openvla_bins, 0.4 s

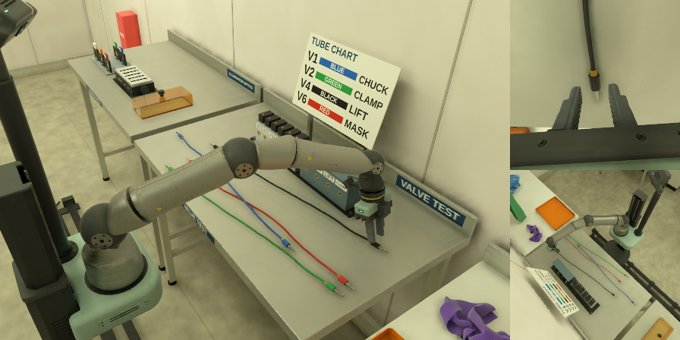R 346 185 1247, 18 90 40, 74 -39 55, 32. Base. Camera 907, 0 -82 -57

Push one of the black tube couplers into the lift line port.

128 145 140 128 128 128 73 128 128 128
